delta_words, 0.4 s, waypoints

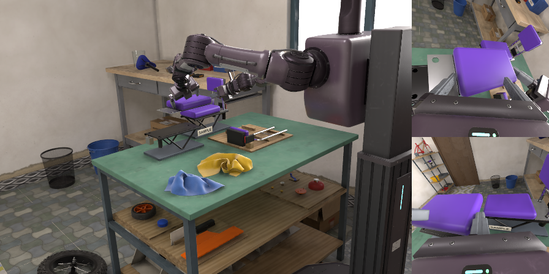R -6 407 1816, -80 40 45, 53 13 84, 0. L -113 384 1704, -1 68 74, 87 -36 34, 110. Base. Camera 630, -2 32 95, 100 5 0

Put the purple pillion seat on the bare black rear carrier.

R left 54 down 45 near 38 tipleft 1 L left 47 down 45 near 30 tipaway 1 cw 2 B500500500
